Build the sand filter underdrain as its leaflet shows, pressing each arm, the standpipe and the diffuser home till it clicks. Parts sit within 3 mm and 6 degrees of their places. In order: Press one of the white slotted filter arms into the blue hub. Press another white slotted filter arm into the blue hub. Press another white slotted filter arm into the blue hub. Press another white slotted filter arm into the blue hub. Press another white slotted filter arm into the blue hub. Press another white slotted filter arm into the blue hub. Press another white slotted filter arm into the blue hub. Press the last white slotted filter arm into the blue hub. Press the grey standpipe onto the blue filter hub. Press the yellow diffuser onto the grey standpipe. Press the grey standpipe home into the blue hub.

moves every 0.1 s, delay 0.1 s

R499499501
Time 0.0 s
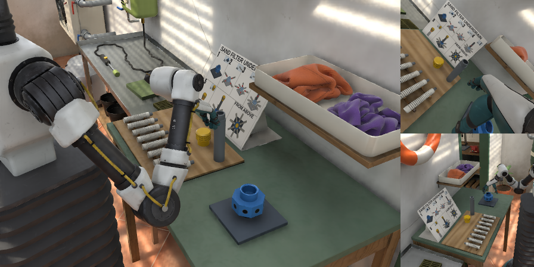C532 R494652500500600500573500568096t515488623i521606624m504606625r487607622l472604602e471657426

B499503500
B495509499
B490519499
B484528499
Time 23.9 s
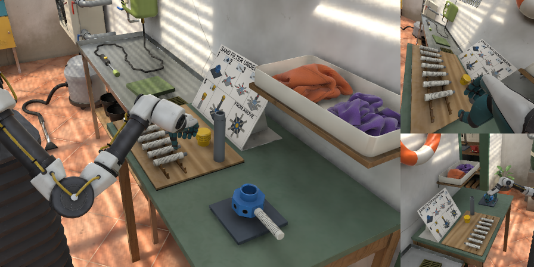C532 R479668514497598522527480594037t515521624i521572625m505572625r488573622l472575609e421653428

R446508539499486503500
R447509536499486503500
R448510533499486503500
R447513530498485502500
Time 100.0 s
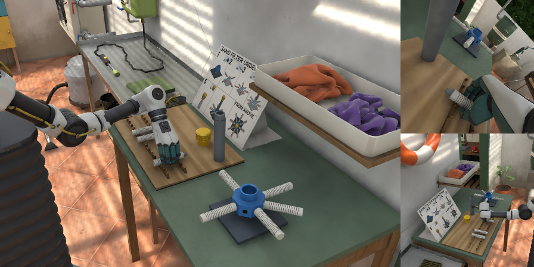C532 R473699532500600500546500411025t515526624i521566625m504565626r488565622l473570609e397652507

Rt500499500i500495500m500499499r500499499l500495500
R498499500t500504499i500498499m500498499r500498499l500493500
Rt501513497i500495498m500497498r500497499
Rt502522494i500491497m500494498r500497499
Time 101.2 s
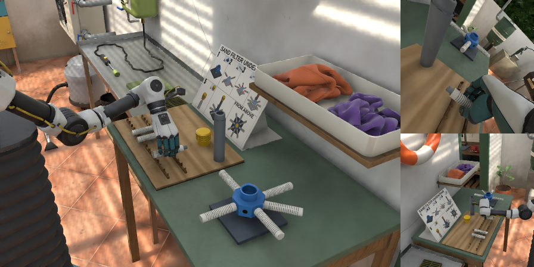C532 R473690532500600500546500411018t516530624i521563626m504562625r488561622l472558609e397651507

Rt499522492i500486495
hold
hold
R506490484500497500500
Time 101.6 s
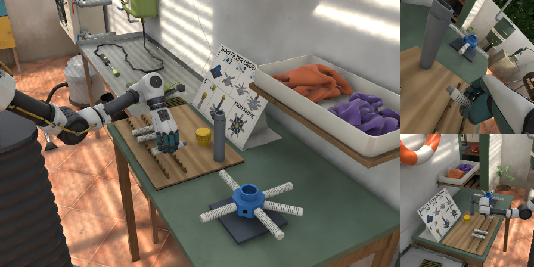C532 R473688532500600500546500411018t516530624i521563625m504562625r488561622l472558609e397651508

R514482467499494500500
R521482451499492501500
R524487446499492502500
R526491443499491502500
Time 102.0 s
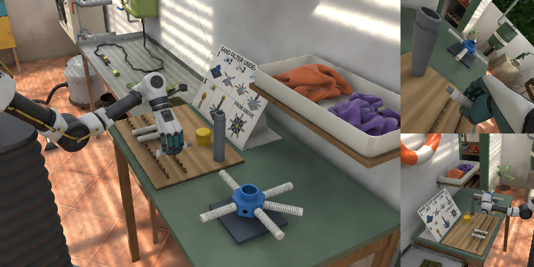C532 R476684524500600499551500414018t516529624i522562625m504562625r488561622l472558609e400655500

R526492443499489501500
R527492443499487499500
R528492443499485497500
R528492443499482496500
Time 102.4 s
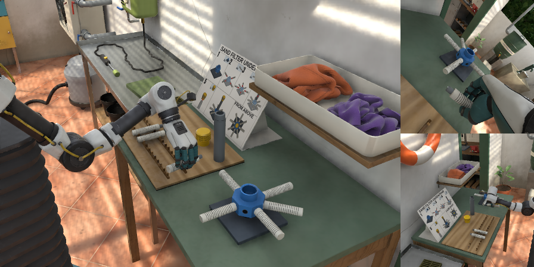C532 R489680498498600498564500424018t516529624i522562625m504562625r488561622l472558609e407659481

R527492444499481494500
R527493443499481493500
R526495443499482494500t499522493
R527498444499483495500
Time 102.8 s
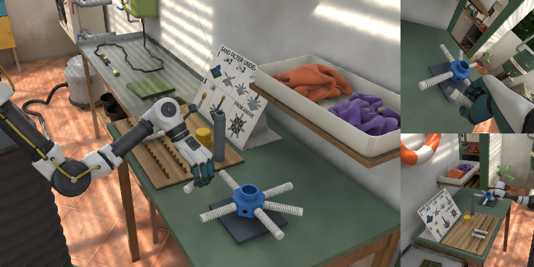C532 R501678474505600497582494443018t516530624i522562625m504562625r488561622l472558609e412658451

R528501446499484496500
R530505446499486497500
R530509449498487498500
R530515458497488498500
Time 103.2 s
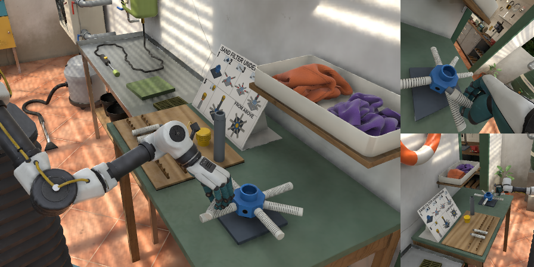C532 R511679454511599497591489461018t515529624i522562625m504562625r488561622l472558609e414643421

R527521471497489499500
R519523488499492499500
R510521500499495499500
R503513504
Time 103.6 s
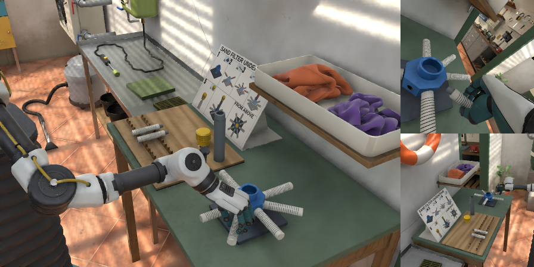C532 R523687439512599496597487478018t515529624i522562625m504562625r488561622l472558609e417639419

R500505503
hold
hold
hold
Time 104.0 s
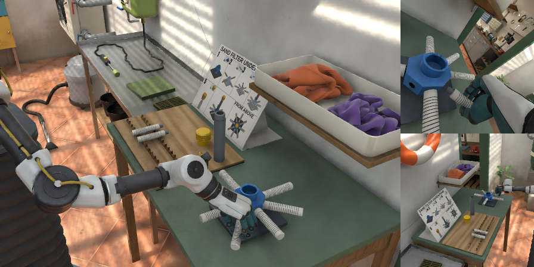C532 R524691440513599495597486480018t515529624i522562625m504562625r488561622l472558609e416642422

R500500503499503500500
R501501505499506500500
R501501506
R500500504
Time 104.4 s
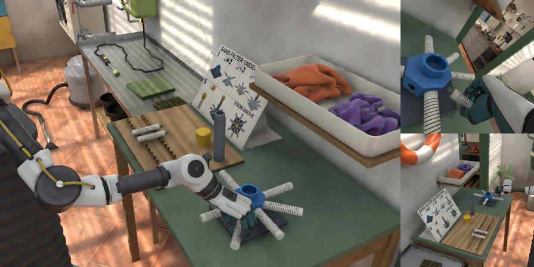C532 R525691440513599494596486477018t515529624i522562625m504562625r488561622l472558609e417644425

R500498504
R500498504
R500498505
R499498504
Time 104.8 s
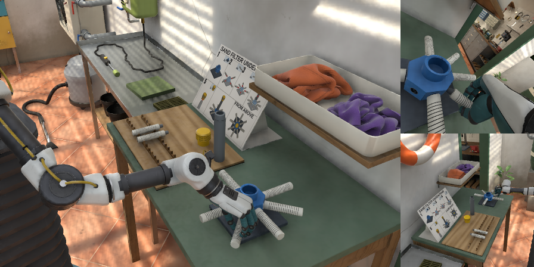C532 R526692442513599494596486475018t515529624i522562625m504562625r488561622l472558609e417645428

R500498504t498522492m501493498
R500498504
hold
hold
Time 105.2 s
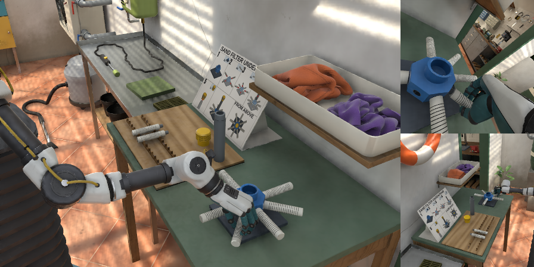C532 R526692443513599494596486475018t515529624i522562625m504562626r488562622l472558609e418646429

hold
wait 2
R499498503499500500500
R500497506498501501500
R500497507
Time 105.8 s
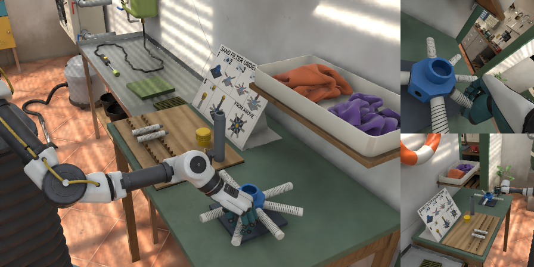C532 R526692444513599493596486475018t515530624i522562625m504562626r488562622l472558609e418646430

R500497507
R500498506
R500498506
hold
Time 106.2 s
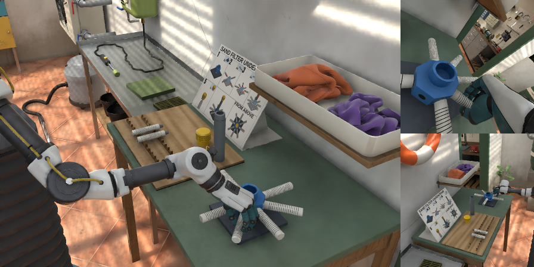C532 R527691446512599492596487474018t514530624i522562625m504562626r488562622l472558609e419647434

hold
R498498501t500522493i499487496
R497498498
R497498498
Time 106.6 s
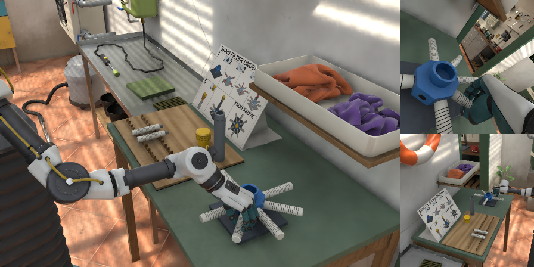C532 R527691446512599492596487474018t514530624i521562625m504562626r488562622l472558609e419647434

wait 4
Rt500511497i499493498m500496498r500498499
Rt499500500i500499500m500499500r500499500
Rt500498500i500502500m500502500r500502500l500502500
Rt500496500i500504500m500504500r500504500l500505500
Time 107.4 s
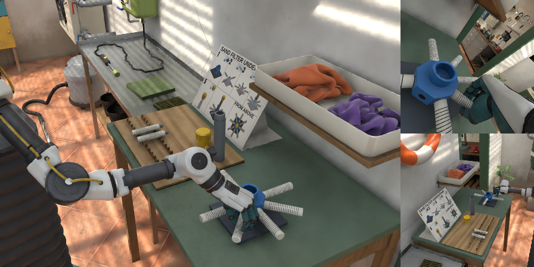C532 R527691446512599492596487475020t515529624i521564626m504563626r488563622l472558609e419647433

Rt500491500i500509500m500508499r501508499l499514500
Rt500492500i500509499m500510499r500510499l500513500
Rt500496500i500505499m500506499r500507500l500511500
Ri500501500
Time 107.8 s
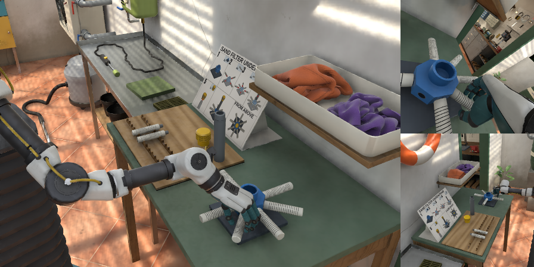C532 R526691445512599492596487474037t515521624i521572625m504572625r488572621l472571609e419647433

hold
hold
R498490501500498499500
R496475503500496499500
R491466510500489500500
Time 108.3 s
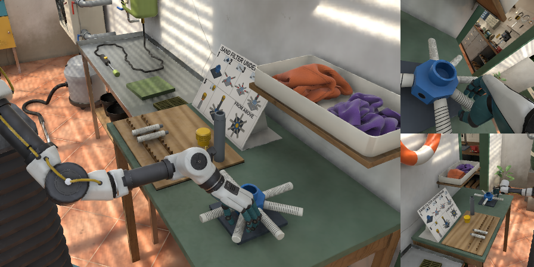C532 R526691446512599492596486475037t515521624i521572626m504573625r488573622l472575609e419646432

R482469522501480500500
R474475535501473500500
R469479544501472500500r500499500
R467482549501472501500
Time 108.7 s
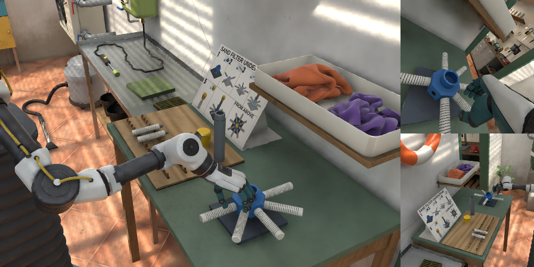C532 R520679454514599496599486499037t515521624i521572626m504573625r488573622l472575609e417639419

R465486551501472501500
R464489553501472501500
R463491555501473501500
R463493555501473501500
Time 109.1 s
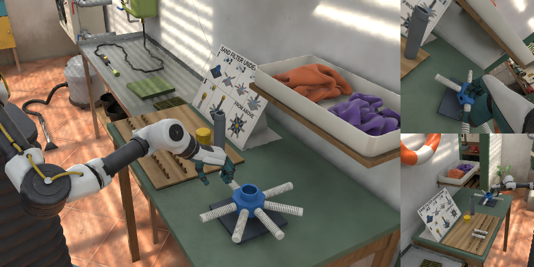C532 R507674474514599502592486536037t515521624i521572626m504573625r488573622l472575609e415635413

R465495555501474500500
R465495555501474500500
R466495555501475501500
R466495553500475501500
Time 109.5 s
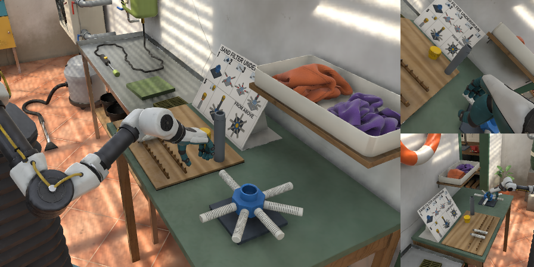C532 R493672496512599507573486567037t515521624i521572626m504573625r488573622l472575609e413646422

R466498554501474501500
R466501554501474500500
R465504554501475500500
R465505554500475501500
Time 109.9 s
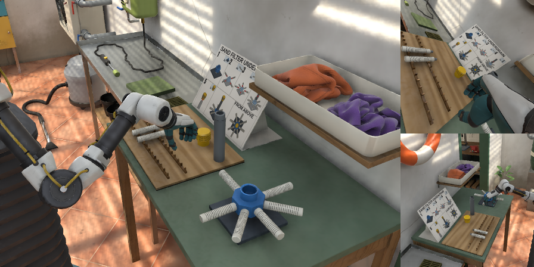C532 R480671518508599512545486588037t515521624i521572626m504573625r488573622l472575609e410657442

R465507553500474501500
R465509553500473501500
R466511552500473500500
R467513550500473500500
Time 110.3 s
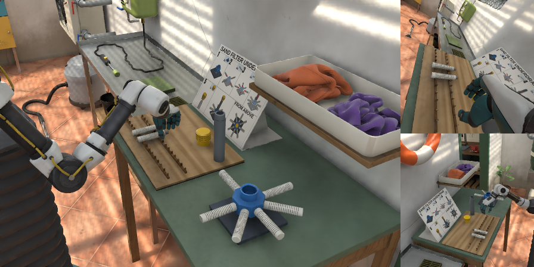C532 R466675540502599514511486598037t515521624i521572626m504573625r488573622l472575609e405662467

R468515549500472500500
R471516543500473501500
R478515533500476501500
R485515522501481500500
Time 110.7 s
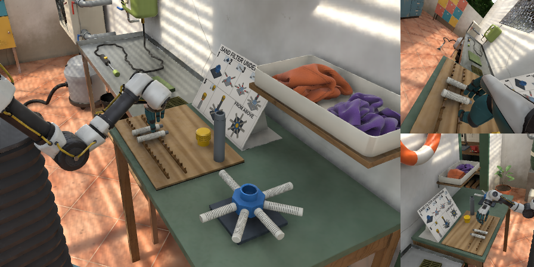C532 R453681560497599513473487595037t515521624i521572626m504573625r488573622l472575609e401659489

R492515511501488500500
R496512504500494500500
R498505501
hold
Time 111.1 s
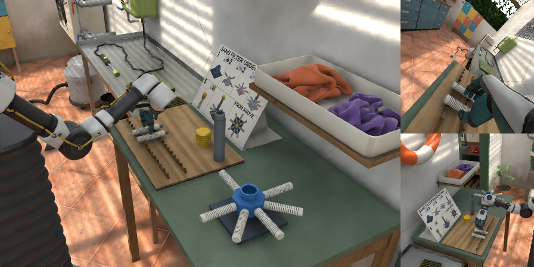C532 R449688566493599512455486588037t515521624i521572626m504573625r488573622l472575609e402656495

hold
hold
hold
R498510502
R498520504
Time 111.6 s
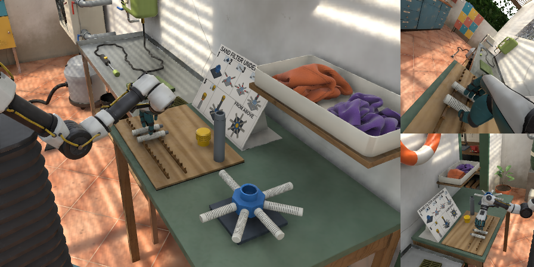C532 R449688566493599512455486588037t515521624i521572626m504573625r488573622l472575609e402656496

R498522504
R499516503
R499511501
R498508501
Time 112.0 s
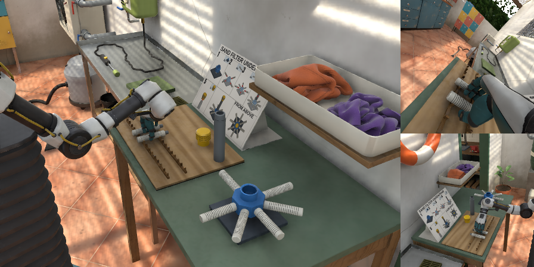C532 R449696567493599512455486588037t515521624i521572626m504573625r488573622l472575609e402656496

hold
R498500500
hold
Rt500505500i500494500m500495500r500494500l500496500
hold
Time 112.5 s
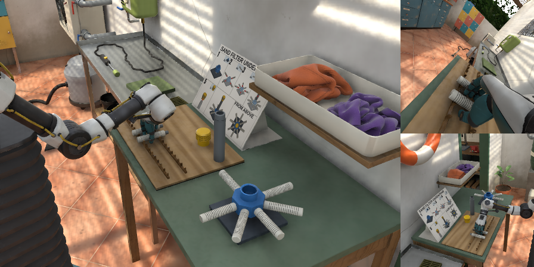C532 R449699567493599512455486588037t515521624i521572626m504573625r488573622l472575609e401656496

Rt500505500i500493500r500494500l500495500
Rt500504500i500493500m500495500r500494500l500495500
Rt500504500i500494500r500494500l500494500
Rt500504500i500493499m500495500r500494500l501494500
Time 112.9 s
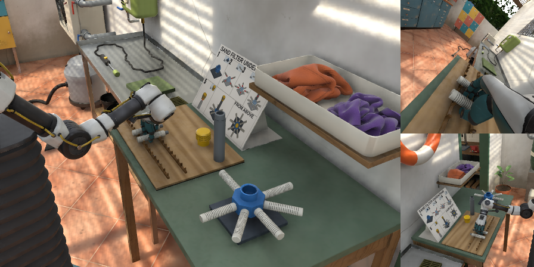C532 R449699567493599512455486588025t515527624i521565626m504567625r488565622l472569610e401656496

Rt500499500i500499499m500495500r500499499l501494500
R499499500m500495500l500494500
R499497500t500502499i500498499m500501500r500498499l500495500
R499493499t501512497i500493498m500499499r500499500
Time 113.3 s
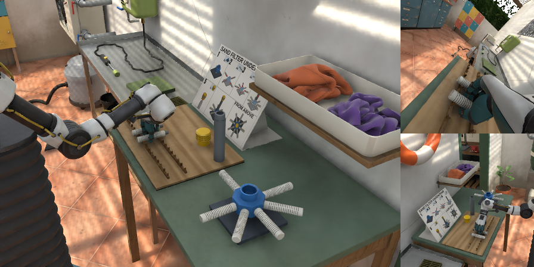C532 R449699568493599512455486588022t515526625i521563625m504562626r488563622l473562610e401656496

R499487499t502520495i499489497m500497498
R498480499t502525492i499487496m500494498r500497499
R498476500m500494498r500496499
R499474501i499486496
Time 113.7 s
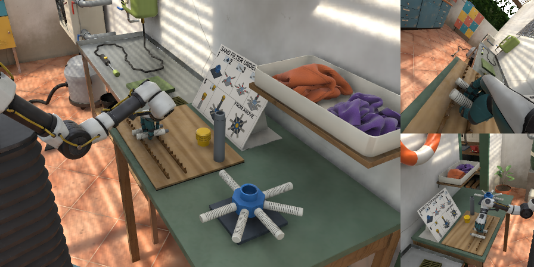C532 R449695567494599512455486588018t516529624i521562625m504563625r488563622l473559610e401656496

R500479501t501522493i499485495
R499488501
hold
hold
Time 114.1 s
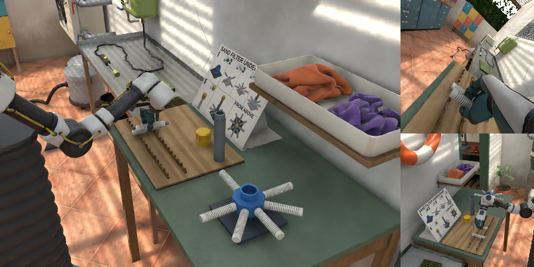C532 R449687567494599512455486588018t516529624i520562626m504562625r487561622l473559610e402655497

hold
R505490487500505500500
R512482472500510500500
R520481458500512499500
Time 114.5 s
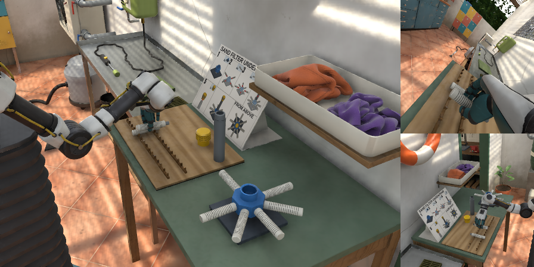C532 R451685564494599512459486590018t516529624i520562626m504562625r487561622l473559610e402656496

R524486451500512499500
R527491447500511500500
R528494446500511500500
R527496448500511500500
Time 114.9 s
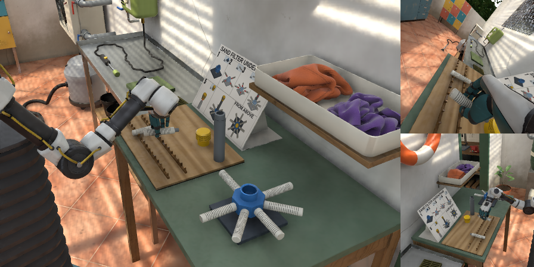C532 R461680544497599513474486595018t516529624i520562626m504562625r487561622l473559610e408660476

R527497448500510499500t500522493
R527498448500510499500
R528498449500510500500
R529500448500510500500
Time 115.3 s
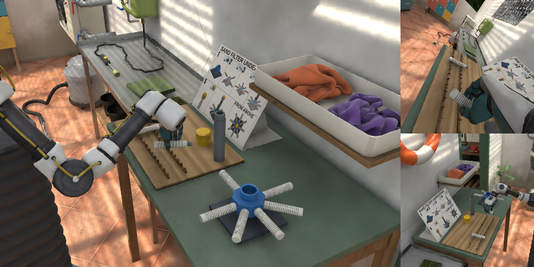C532 R472680523500599514488486598018t515529624i520562626m504562625r487561622l473559610e415656451

R530501448500510500500
R529503449500510499500
R529504449500511499500
R529507450500511499500
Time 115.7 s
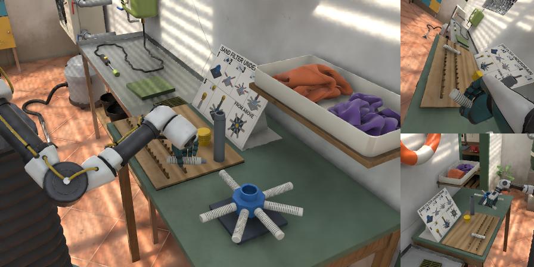C532 R485681502502599514502486599018t515529624i520562626m504562625r487561622l473559610e419644429

R529509451500511499500
R527512457500511499500t499522492
R524514464500510499500
R517515476499507500500
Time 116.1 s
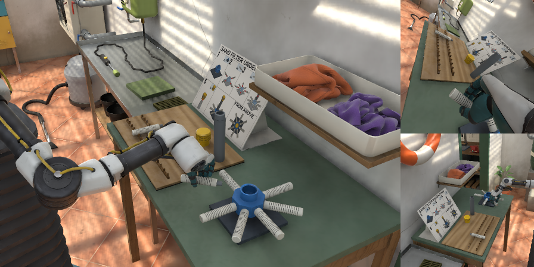C532 R496686483505599514517486597018t515529624i520562626m504562625r487561622l473559610e421634418

R510514488499504500500
R504509496
R501502499500501499500
hold
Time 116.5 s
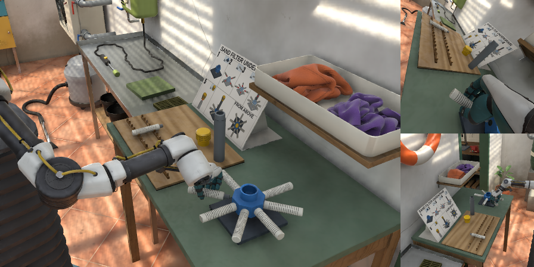C532 R501691477506599513522486597018t515529624i520562626m504562625r487562622l473559610e421635419

hold
R499498501
hold
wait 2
R502500501500502499500
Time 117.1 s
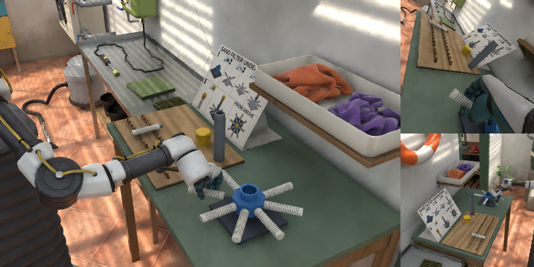C532 R501691477506599513523486596018t515529624i520562626m504562625r487562622l473559610e421635419

R505501500499504498500
R505500500
R504498500
R503498500
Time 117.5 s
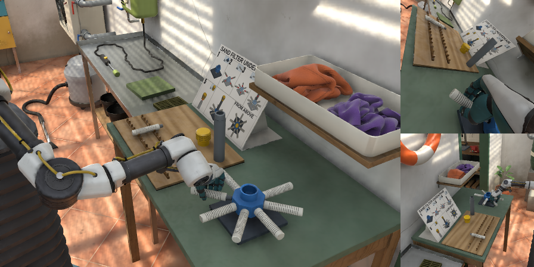C532 R502692477508599512526486596018t515529624i520562626m504562625r487562622l473559610e421636420

R503499500
R502498500
R502498499
hold
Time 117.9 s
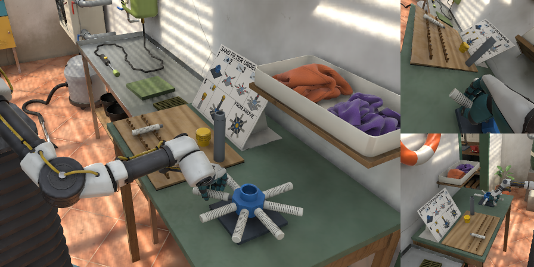C532 R504692477508599512526486596018t515529624i520562626m504562625r487561622l473559610e421636422

hold
hold
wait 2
R501497500
R503497499
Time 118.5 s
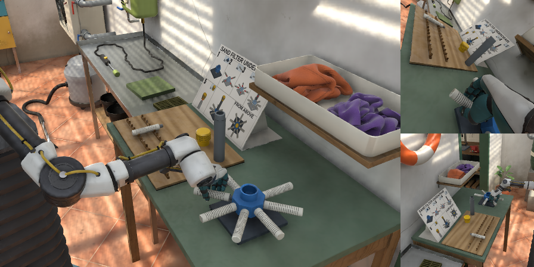C532 R505692477508599512526486596018t515529624i520562626m504562625r487561622l473559610e422636422

R505497499t499521493m501494497
R505498499
R505498499
R504498498
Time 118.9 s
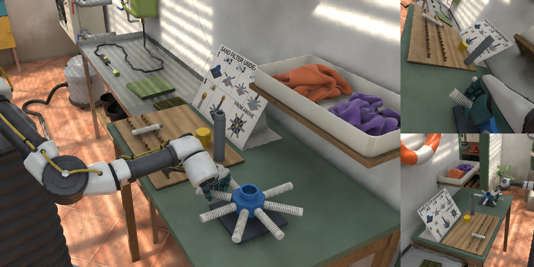C532 R507692476508599512526486596018t515529624i520562626m504562625r487561622l473559610e423636424

hold
hold
R499498500
R496498501
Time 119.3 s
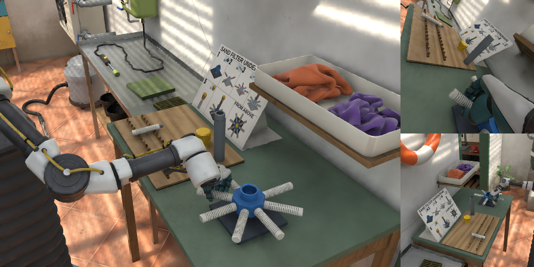C532 R507692476508599512526486596018t515529624i521561626m505562625r487561622l473559610e424637425

R496498501
hold
hold
hold
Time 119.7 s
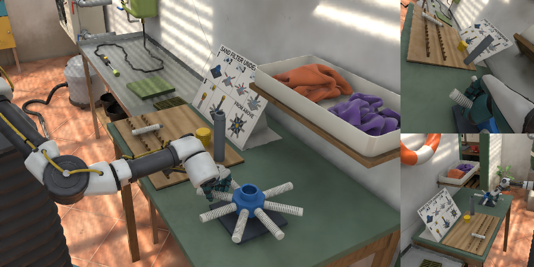C532 R507692476508599512526486596018t514529624i520561626m504562625r487561622l473559610e423636424

R497498501
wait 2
Rt499511497i500493498m500497499r500499500
Rt501500500i500499500m500499500r500499500
Rt500498500i500502500m500502500r500502500l500502500
Rt500496500i500504500m500504500r500504500l500505500
Rt500492500i500511500m500509500r500513500l500513500
Ri500510499m500508500r500510500
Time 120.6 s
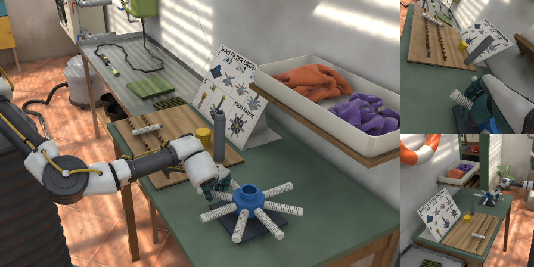C532 R506692476508599512526486596025t514525624i520565626m504565625r487564622l473562610e423636424

Rt501497500i500506500l501509500
Rl500506500
hold
hold
R497489502500499500500i501500500
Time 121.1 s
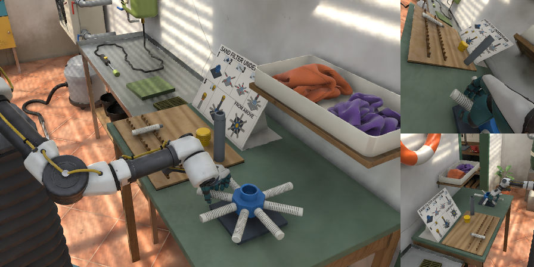C532 R506692476508599512526486596037t515521624i520573626m504572625r487573622l473575610e423636424

R493472503501497501500
R485464515501493502500
R475469534501489503500
R467481550501487503500
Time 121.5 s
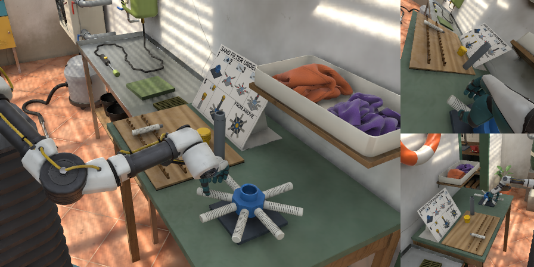C532 R504683478506599513521486597037t515521624i521573626m504572625r487573622l473575610e424632420

R465488556500488503500
R464492557500489503500
R463495557500489504500
R462496558501489504500
